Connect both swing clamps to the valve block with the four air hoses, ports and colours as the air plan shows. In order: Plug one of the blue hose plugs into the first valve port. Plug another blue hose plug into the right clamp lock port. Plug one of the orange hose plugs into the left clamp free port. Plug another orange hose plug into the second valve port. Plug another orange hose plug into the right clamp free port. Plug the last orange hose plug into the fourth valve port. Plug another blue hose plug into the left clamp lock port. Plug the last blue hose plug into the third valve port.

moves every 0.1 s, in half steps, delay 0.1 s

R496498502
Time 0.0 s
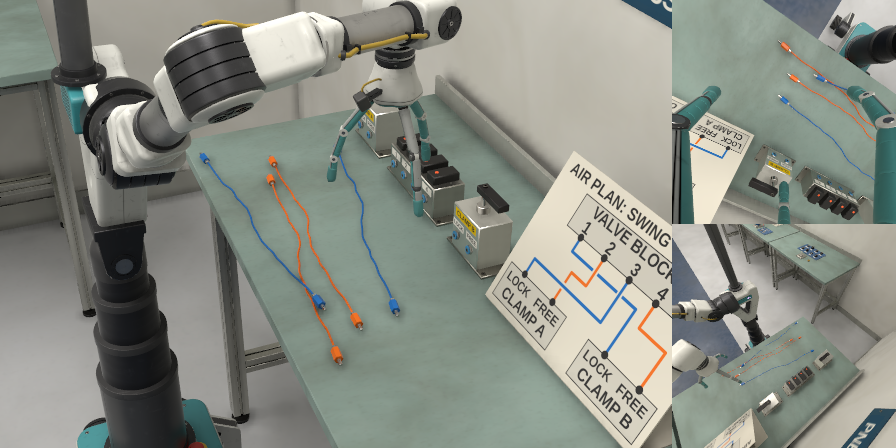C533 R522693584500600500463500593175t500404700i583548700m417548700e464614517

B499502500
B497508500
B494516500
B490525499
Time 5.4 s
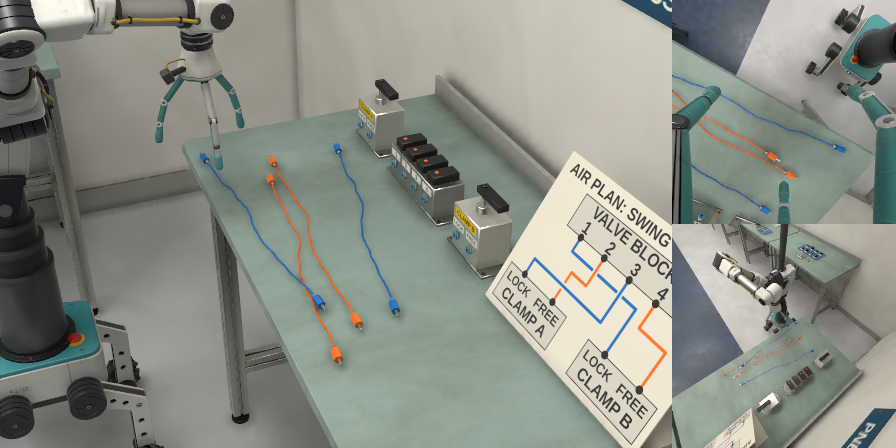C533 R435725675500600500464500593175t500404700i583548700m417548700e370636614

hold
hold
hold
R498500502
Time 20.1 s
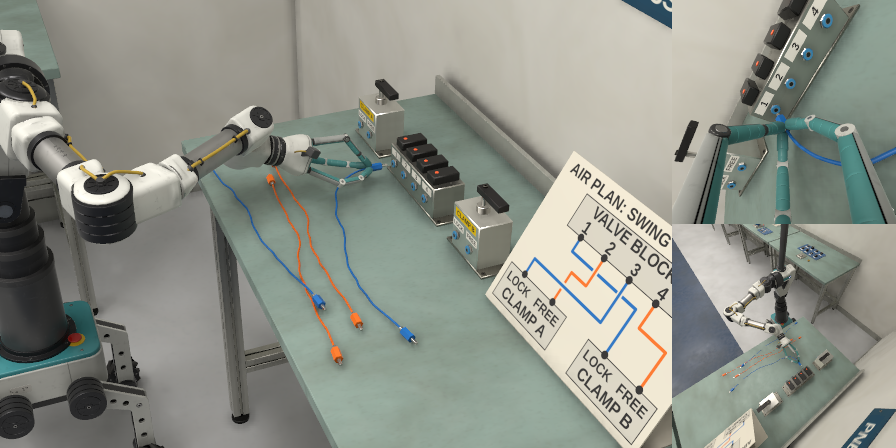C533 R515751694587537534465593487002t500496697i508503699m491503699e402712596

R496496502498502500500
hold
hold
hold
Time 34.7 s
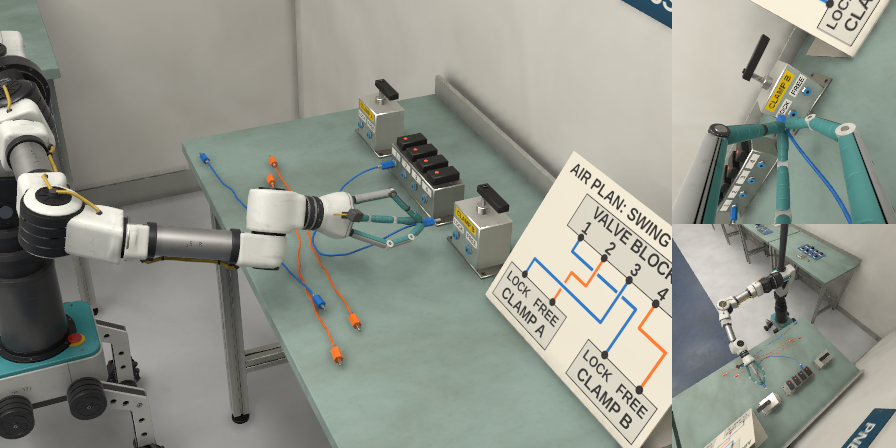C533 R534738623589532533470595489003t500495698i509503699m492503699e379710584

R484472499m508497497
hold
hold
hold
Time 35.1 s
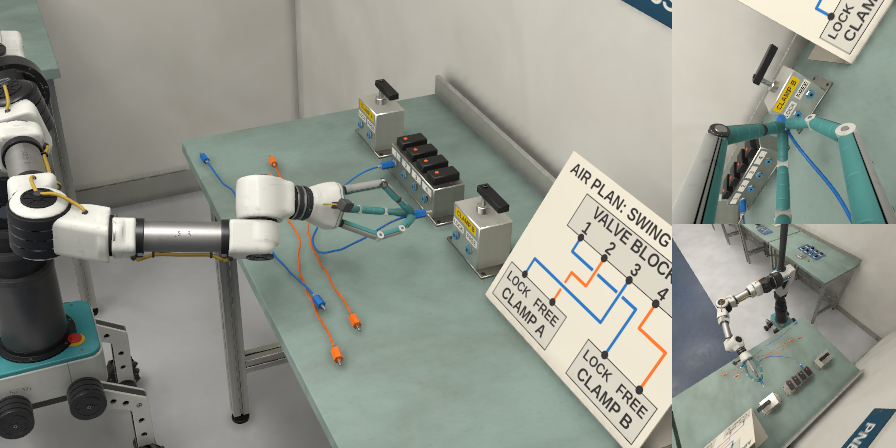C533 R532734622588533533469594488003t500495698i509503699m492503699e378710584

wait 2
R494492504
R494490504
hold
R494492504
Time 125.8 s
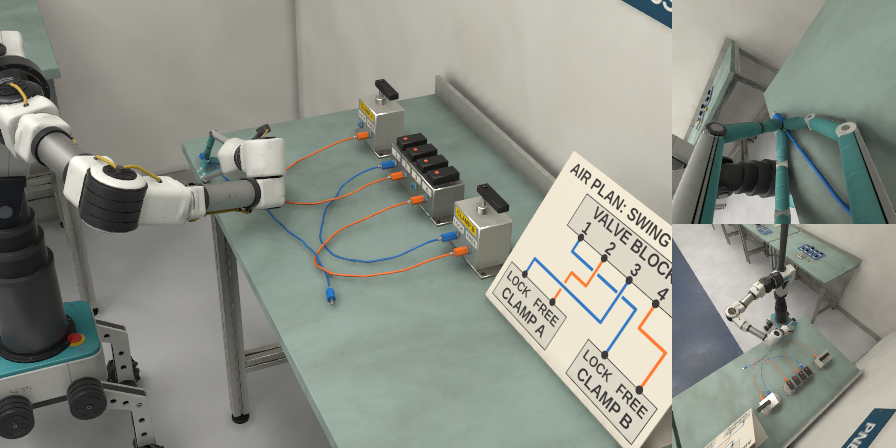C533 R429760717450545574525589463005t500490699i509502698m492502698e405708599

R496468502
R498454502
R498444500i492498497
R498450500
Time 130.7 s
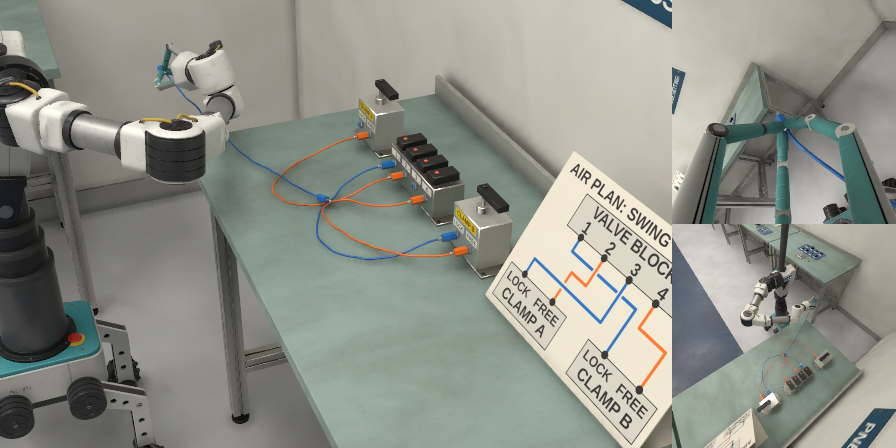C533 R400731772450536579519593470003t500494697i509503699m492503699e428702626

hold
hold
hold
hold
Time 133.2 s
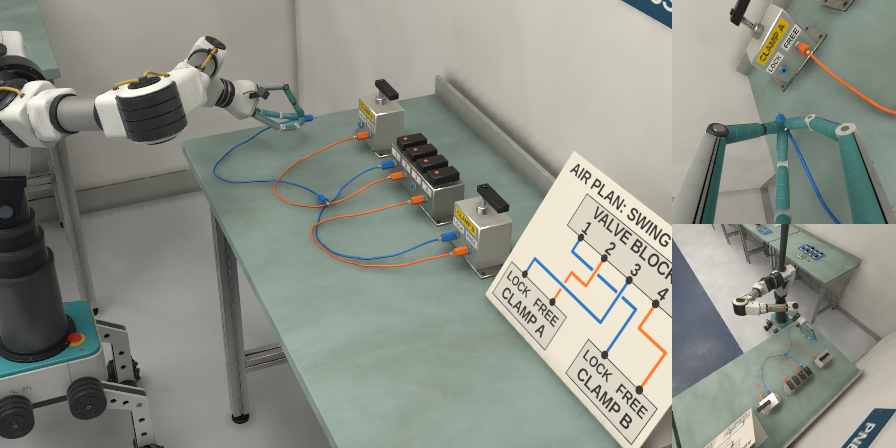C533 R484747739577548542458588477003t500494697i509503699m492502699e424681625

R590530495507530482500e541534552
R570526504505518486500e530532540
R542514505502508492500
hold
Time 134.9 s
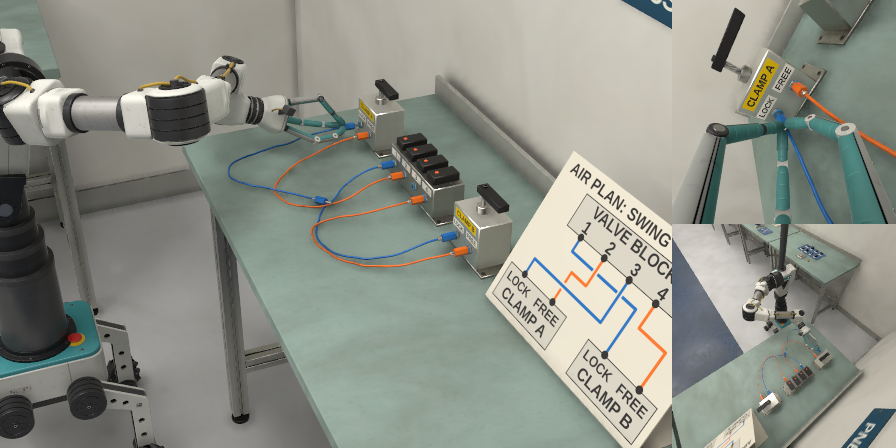C533 R502751739586536535466593486003t500494697i509503699m492503699e430687633

R519492509
R523492511
R523492509
R525492509e502494506
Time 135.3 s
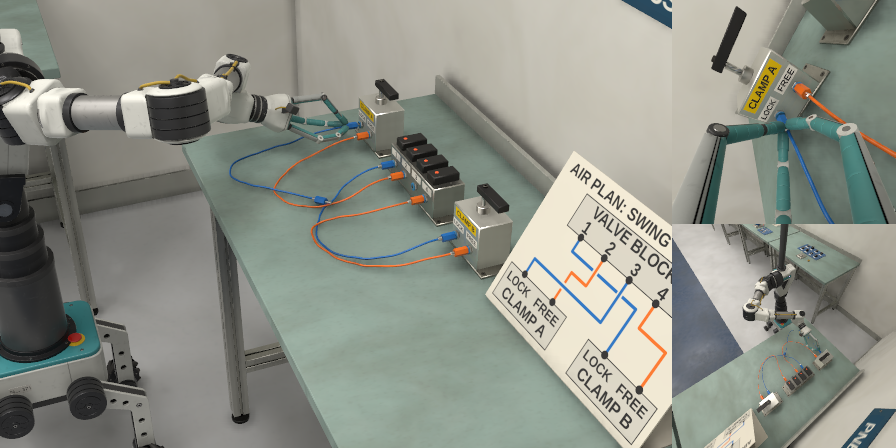C533 R503750740586537535466593486003t500495697i509505698m492504699e430687634

R525494509
R525494511
R525494509
R523496509
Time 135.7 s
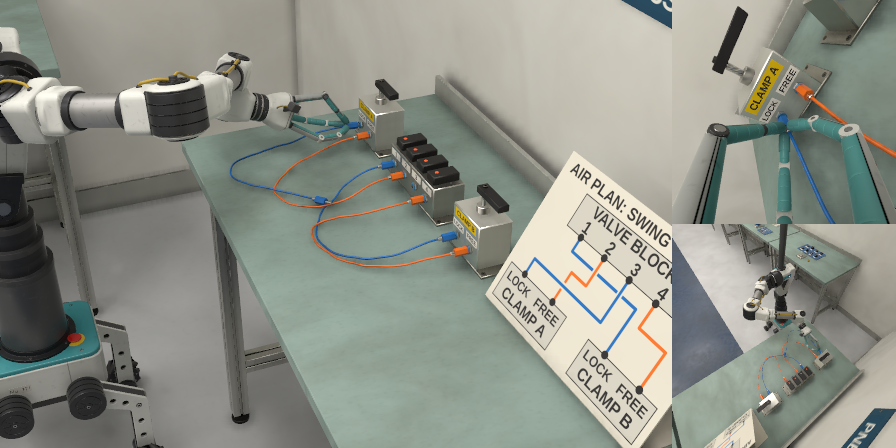C533 R505750741586537535466593486004t500496697i509506698m492506698e431686635

R508496504
R498496500
R492500498
R490500497
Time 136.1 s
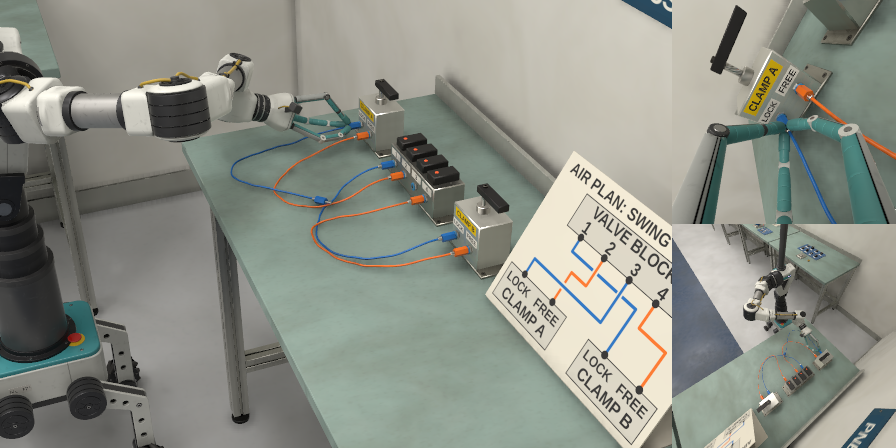C533 R504751741586537535466593486003t500495697i509505698m492504699e430686635

R490498499t500497501i496498499m504498498
Rt500491502i502503500m498503500
Rt500488502i507506501m493506500
Rt500490502i507506501m492507501
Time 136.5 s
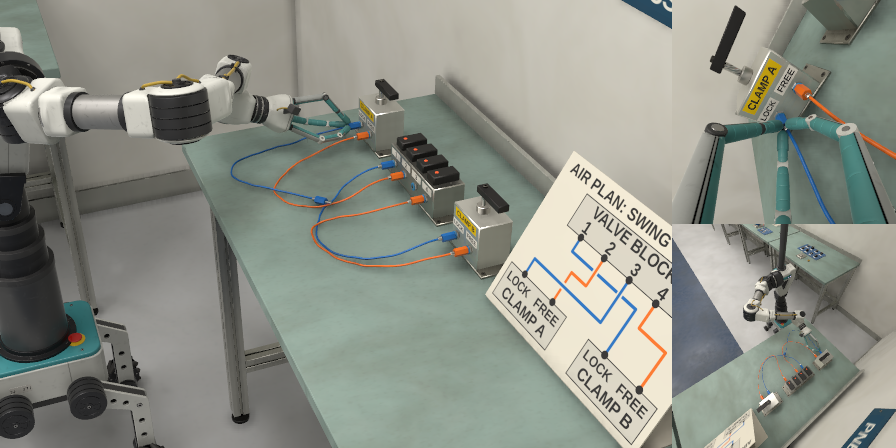C533 R504751740587536535467593486012t500487699i511506699m490505699e430687634

R496498500i506504501
Rt500498500i502501500m498501500
hold
hold
hold
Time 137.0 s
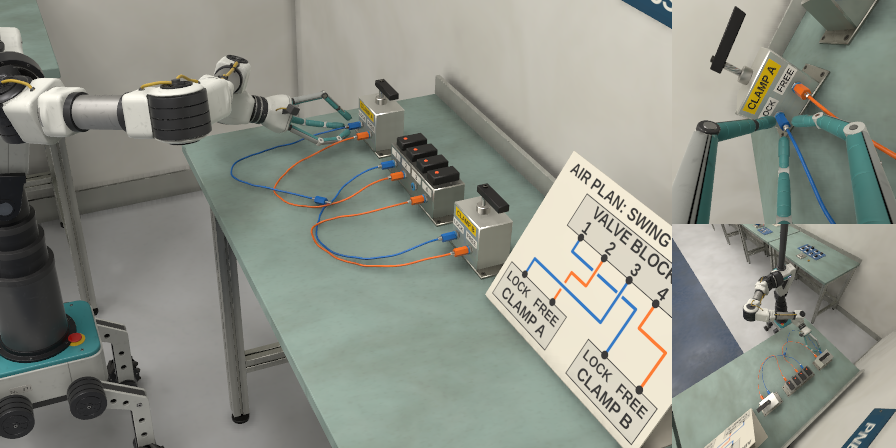C533 R503751740587536535467593486024t500481699i516509699m484509699e430687634

R486472493500502500500t500498500i502501500m498501500
R473446480500508500500e485474479
R453428453500524502500e481460483
R437436428498544504500e490460499
R432456408498560506500
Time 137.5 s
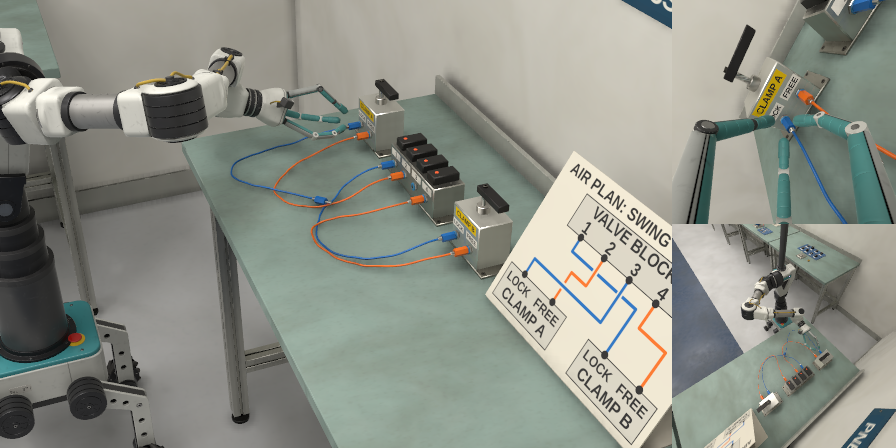C533 R499743735589537528465593489028t500480699i518510699m482510699e428682632

R432474396498568506500e510476531
R435496390500572508500e518486539
R443510387500574508500e519492543
R445514387500576506500e515480549
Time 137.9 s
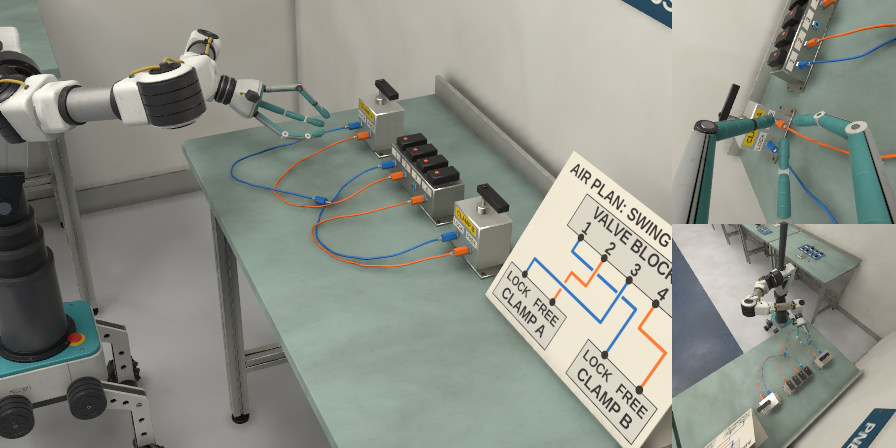C533 R489740715591541495459591503028t500480699i518510699m482510699e429678637

R445520387500574506500e509466552
R454526395500568506500e503456548
R462538404500560506500e504478532
R479544423500544504500e507506514
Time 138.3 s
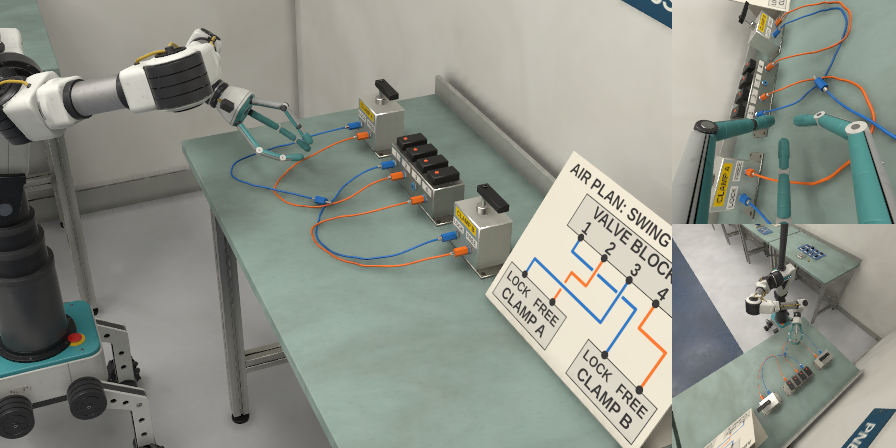C533 R480744695581544461461590520028t500480699i518510699m482510699e430672644

R490544442500528502500e508524498
R496532466e506522494
R497516486500506500500
hold
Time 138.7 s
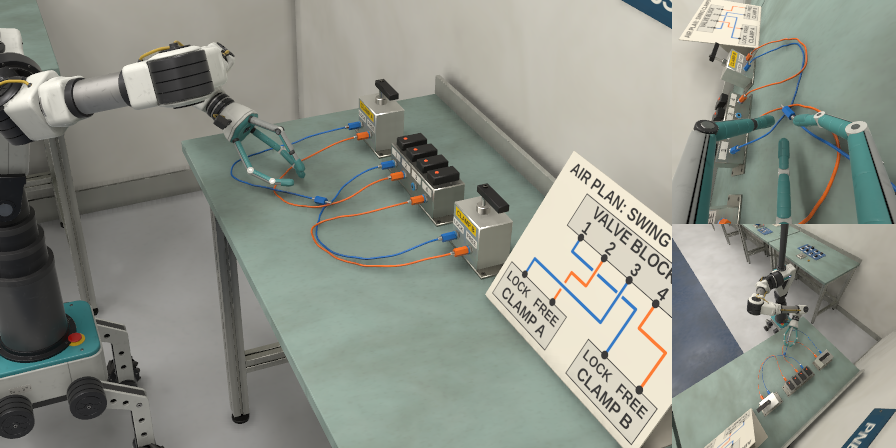C533 R479751684573545448463589526028t500480699i518510699m482510699e431675644

hold
hold
R511502491500500502500
R527510480
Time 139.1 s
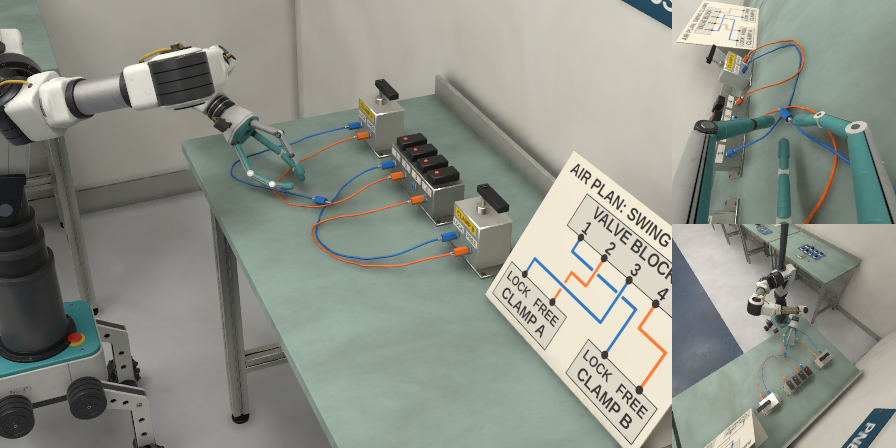C533 R479752684573545448464589526028t500480699i518510699m482510699e431675644

R540522472504502506500
R542534467506502508500
R535538476506502508500
R523536483
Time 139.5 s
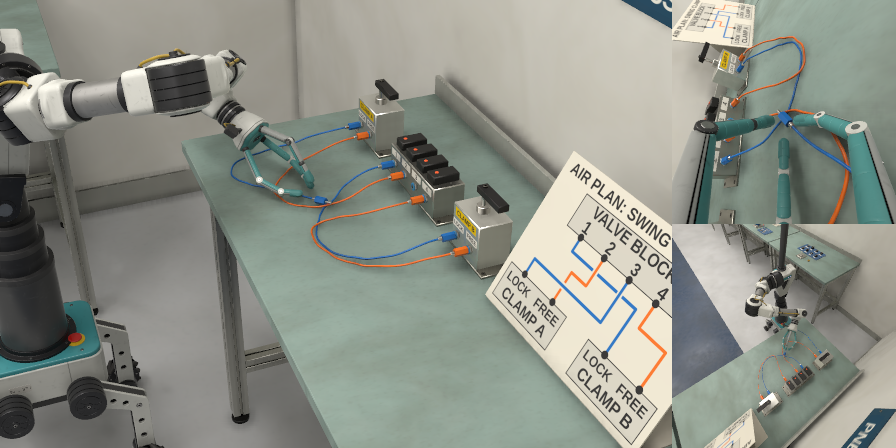C533 R485756680570549448461587529028t500480699i518510699m482510699e430678638

R511522491
hold
Ri500504501m499504501
Rt500505500i496502501m503502501
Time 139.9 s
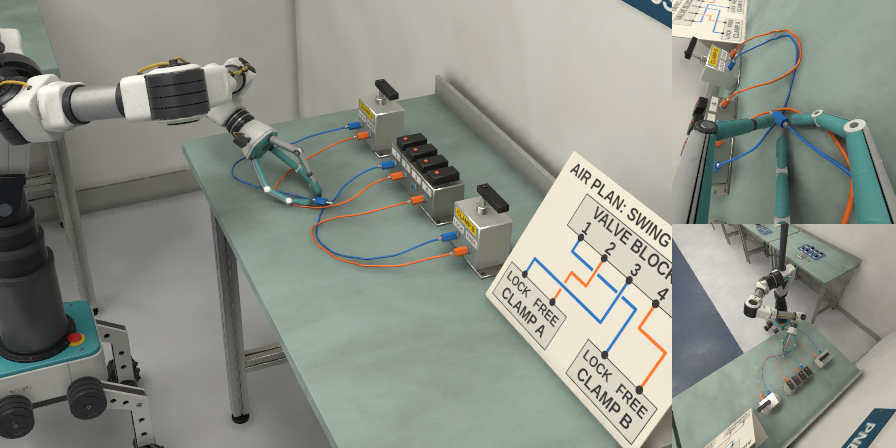C533 R487759678570550448460587530026t500480699i518506699m483506698e430680638

hold
Ri495502501m504502501
Rt500505500i495502500m504502501
Ri495502500m504502501
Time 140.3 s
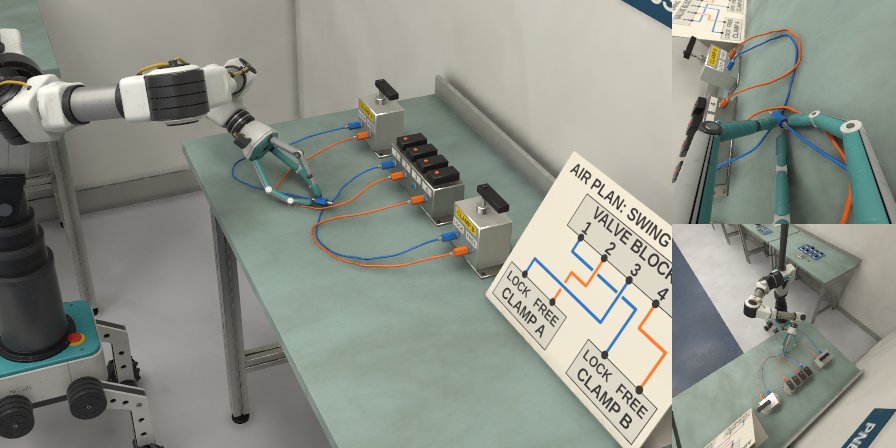C533 R487760678569550448460586530018t500484699i515504699m486504699e430680637

Rt500505500i494501500m504502501
Rt500505500m505501500
Rt500505500i495501500m505501500
Rt500499500i499504500m505500500
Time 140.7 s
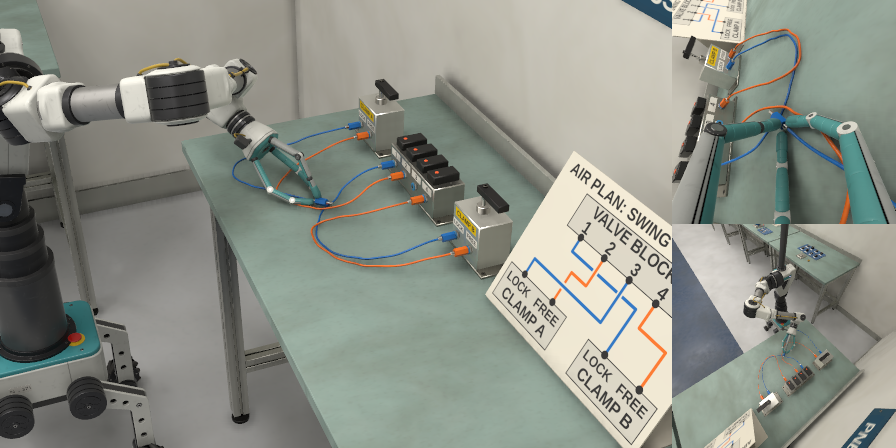C533 R487760678569550448460587530009t500490700i511502699m491503699e430680637

hold
Rt500502499i498503500m500501500
Rt500507498i492500498m504499498
Rt500510497i489498497m508497497
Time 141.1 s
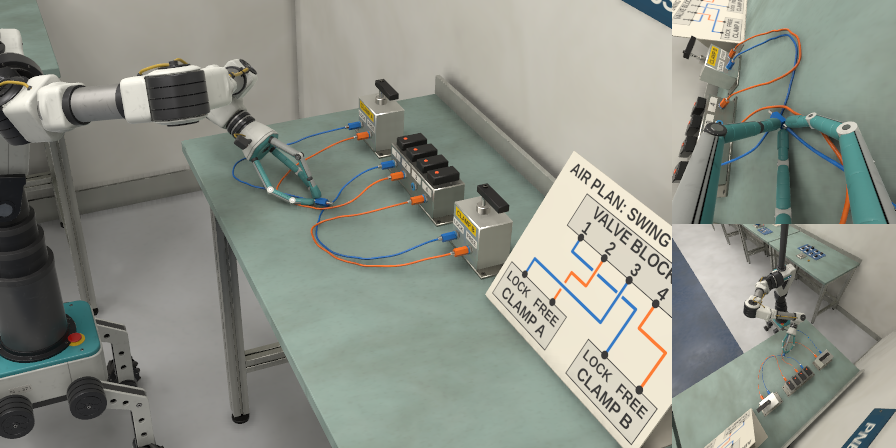C533 R487760678569550448460587530007t500489700i511502699m493503699e430680637

hold
R498498502
R498492502
R498480502
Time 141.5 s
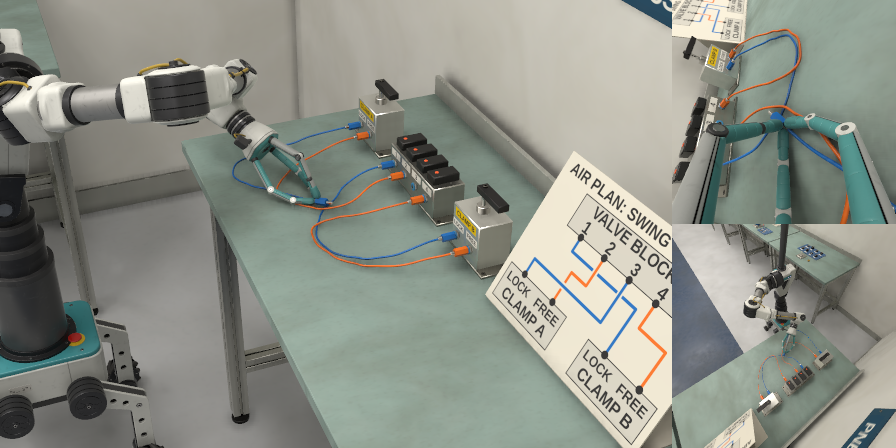C533 R487760678570550448460587530004t500491699i510502699m494503699e430680637

R496468502
R496454502e487478489
R496444502e485474487
R496450502e488476493
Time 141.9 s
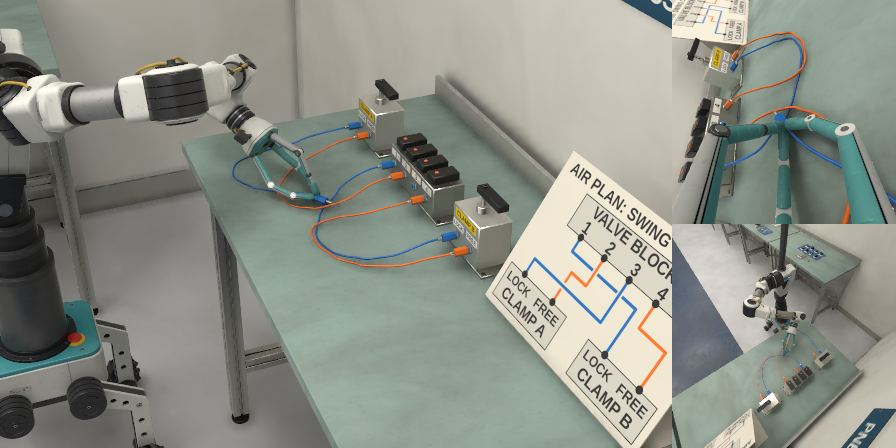C533 R488755678570550449460587530001t500495698i508503699m494503699e428677636

R496466502
hold
hold
hold
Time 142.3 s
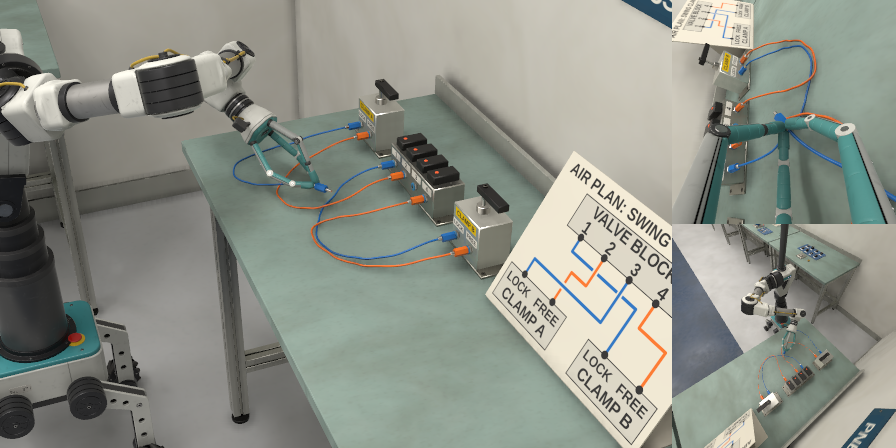C533 R487750678570550449460587530001t500495698i508503699m494503699e427675635

R508480494500490500500
R519466485500476500500
R536460470500452500500
R548468459500434500500
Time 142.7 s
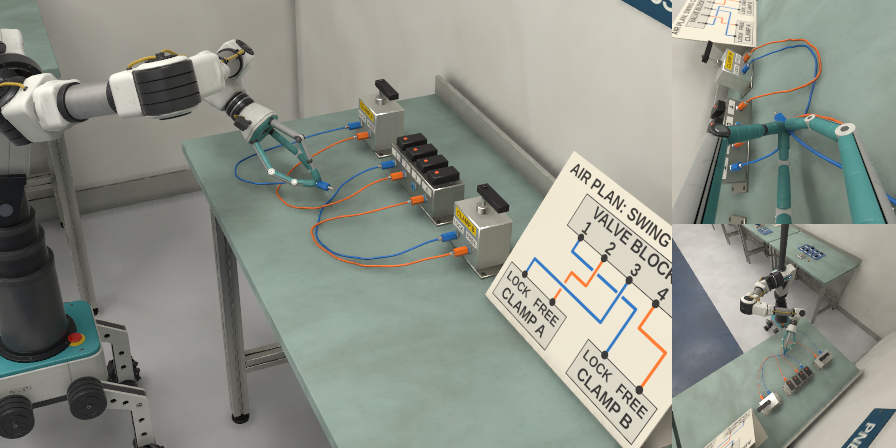C533 R490747677573550454457586527001t500495698i508503699m494503699e422674627

R561482454500420500500
R569492454500414500500
R578502457500412500500
R584510459500414500500
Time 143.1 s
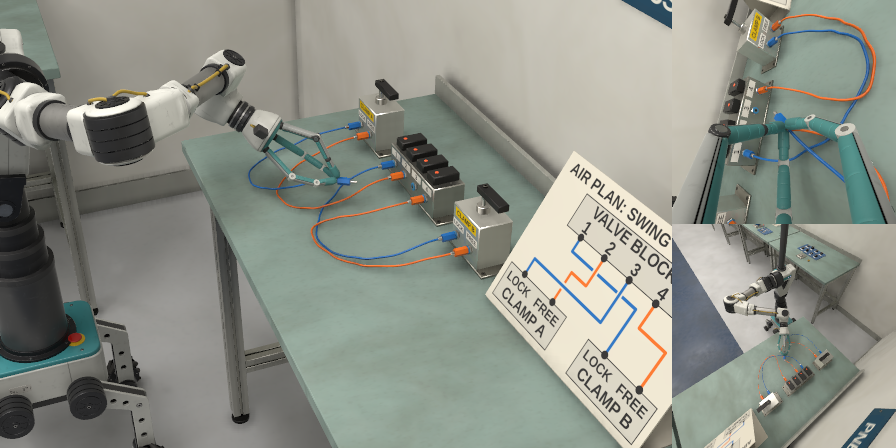C533 R501745672585552489449586506001t500495698i508503699m494503699e401690597

R592516468502422498500
R595520476502436496500
R590518491504458494500
R576516501
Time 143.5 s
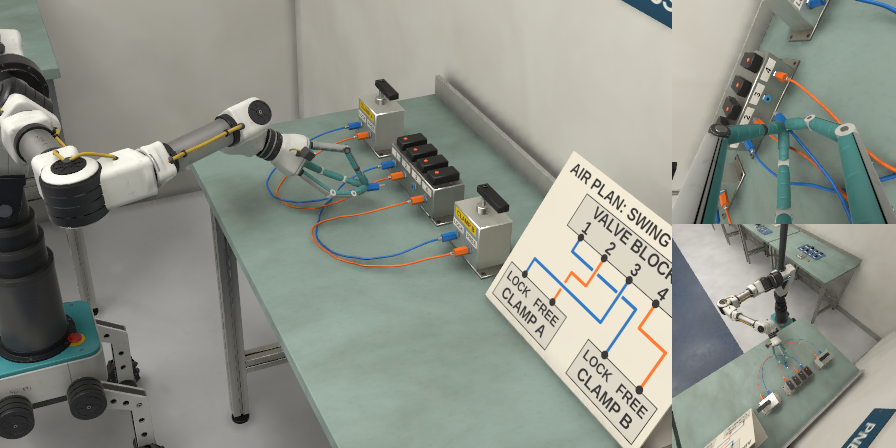C533 R516748670581553525450585484001t500495698i508503699m494503699e393700591

R549510509502492496500
hold
hold
hold
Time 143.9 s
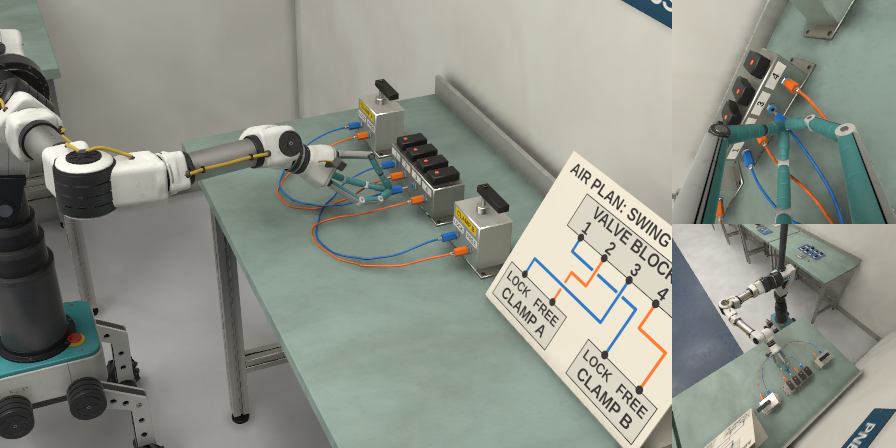C533 R524750670581551530453586482001t500495698i508503699m494503699e397697593

hold
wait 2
R496498504
hold
hold
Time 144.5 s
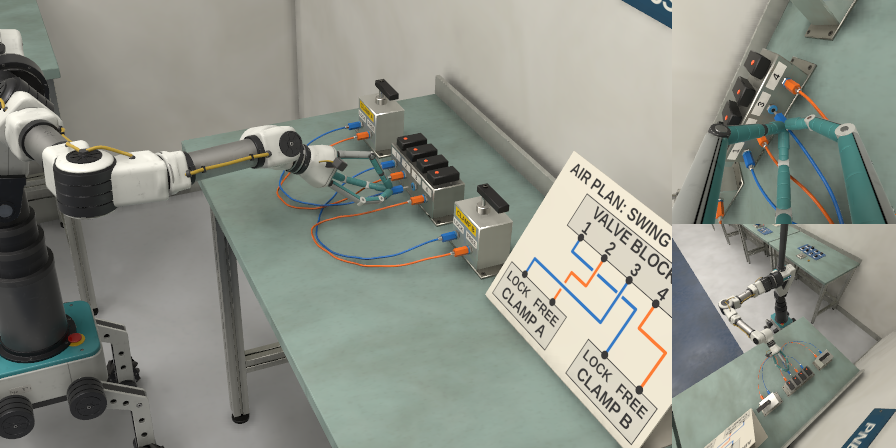C533 R525750670581551530453586482001t500495698i508503699m494503699e397697593

hold
hold
R500496504498500502500
R506496506498500504500
R510496507
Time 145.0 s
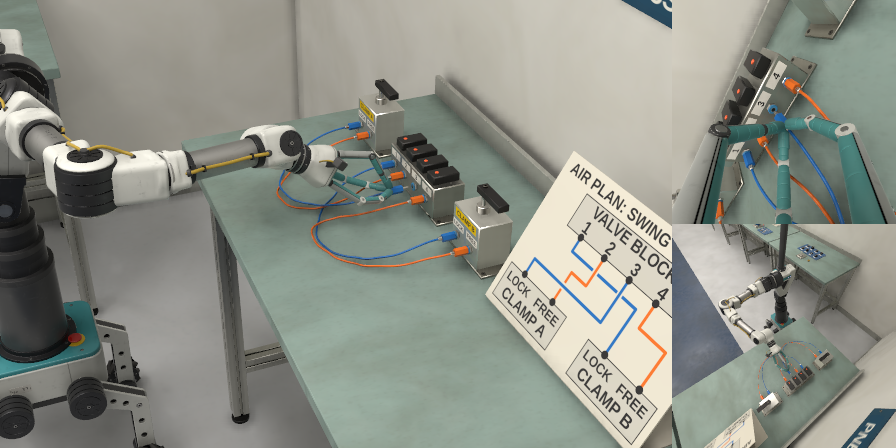C533 R525750671580551530452586481001t500495698i508503699m494503699e398697594

R512496507e517500509
R512496507e515504509
R513496509
R515494509
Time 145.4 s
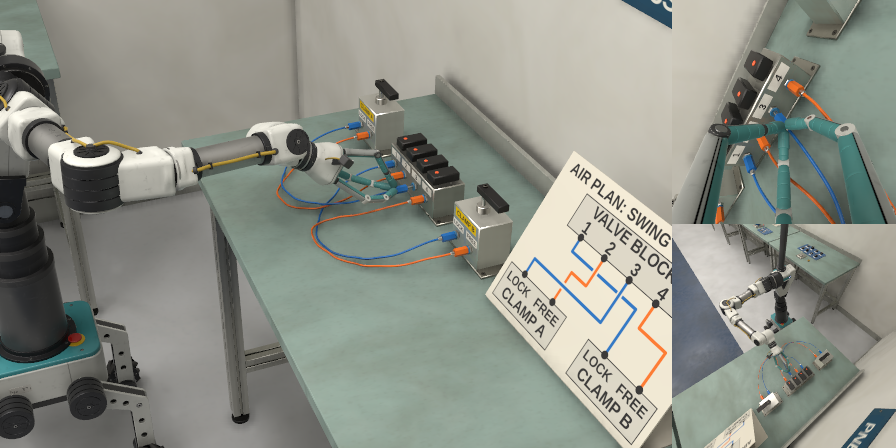C533 R527751672580553530451585481001t500496698i508503699m494504699e400696596

R517490509
R519490511
R521494513
R521492511
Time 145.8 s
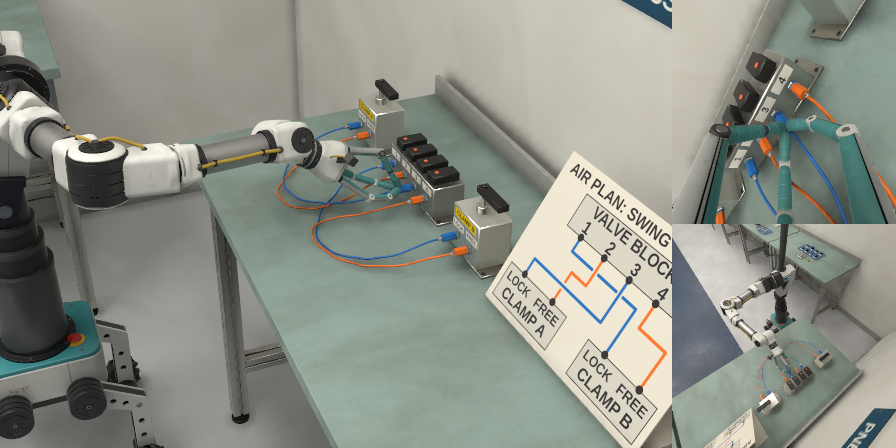C533 R529750673579553530451585481002t500497697i508506699m493506699e402695597

R523492511
R523494511
R519498511
hold
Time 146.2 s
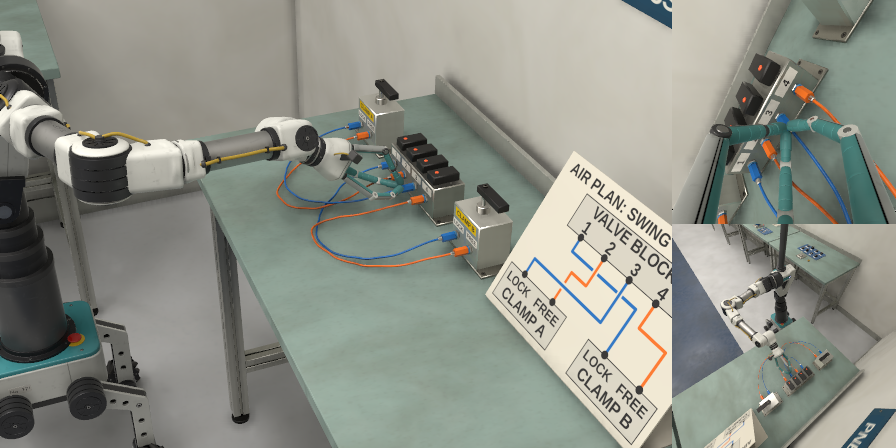C533 R531749673579553530450585481002t500498697i508507698m494507699e404694599

hold
R506502506
R498504504
R492506500
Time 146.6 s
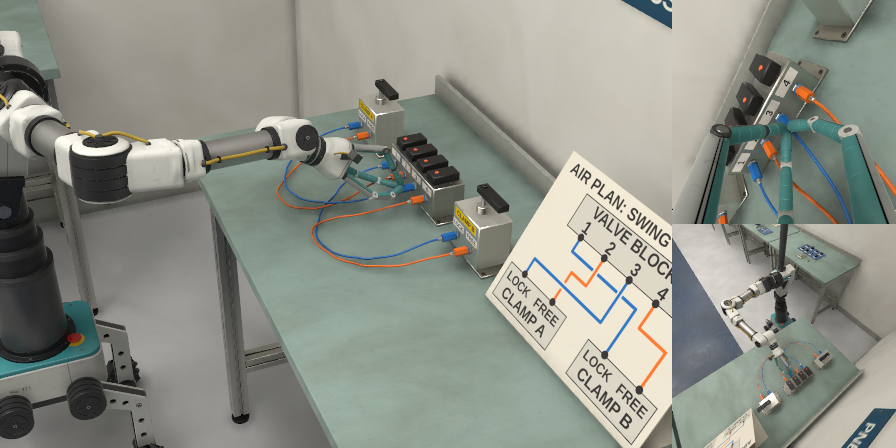C533 R531749673579553530450585481001t500498697i508506698m494506698e403694598

R490506501
R490504501t500497501i496498499m503497499
Rt500491501i503503500m495502500
Rt500487502i508506501m490506501
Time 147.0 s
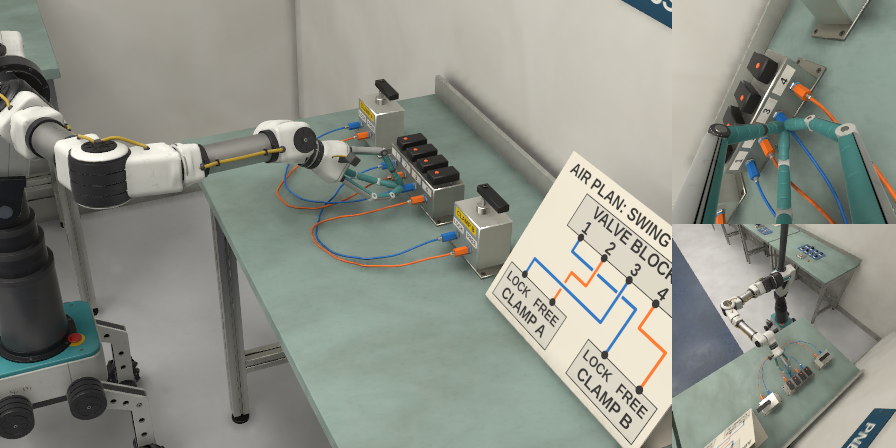C533 R530750673580552530451585481002t500493698i508502698m494503698e402696597

Ri509508501m490507501
Rt500494501i508507502
Ri503502501m498501500
Ri500500501
